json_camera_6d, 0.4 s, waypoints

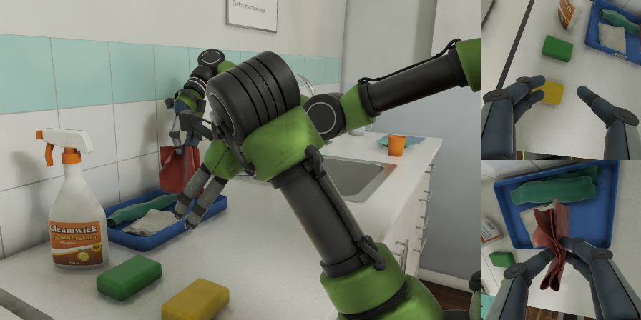R -145 -25 968, -15 98 8, 52 1 85, 0, tips 0 -10 146, 12 6 148, -12 6 147. L -61 67 569, -46 71 54, 39 -38 84, 44, tips 0 31 145, 12 -30 147, -12 -30 147. Base. Camera 381, 1 -97 -24
{"right": {"position": [-0.145, -0.025, 0.968], "rotation": [-0.837, -0.174, 0.519, 0.525, 0.013, 0.851], "gripper": 0.000, "thumb": [0.000, -0.010, 0.146], "index": [0.012, 0.006, 0.148], "middle": [-0.012, 0.006, 0.147]}, "left": {"position": [-0.061, 0.067, 0.569], "rotation": [-0.800, -0.591, 0.101, 0.390, -0.385, 0.837], "gripper": 0.044, "thumb": [0.000, 0.031, 0.145], "index": [0.012, -0.030, 0.147], "middle": [-0.012, -0.030, 0.147]}, "base": [0.000, 0.000, 0.000]}

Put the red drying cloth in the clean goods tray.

{"right": {"position": [-0.161, -0.008, 0.947], "rotation": [-0.837, -0.103, 0.537, 0.521, 0.148, 0.841], "gripper": 0.000, "thumb": [0.000, 0.008, 0.138], "index": [0.012, -0.010, 0.140], "middle": [-0.012, -0.006, 0.140]}, "left": {"position": [-0.061, 0.067, 0.570], "rotation": [-0.800, -0.591, 0.102, 0.390, -0.385, 0.837], "gripper": 0.045, "thumb": [0.000, 0.031, 0.145], "index": [0.012, -0.030, 0.147], "middle": [-0.012, -0.030, 0.146]}, "base": [-0.001, 0.000, 0.000]}
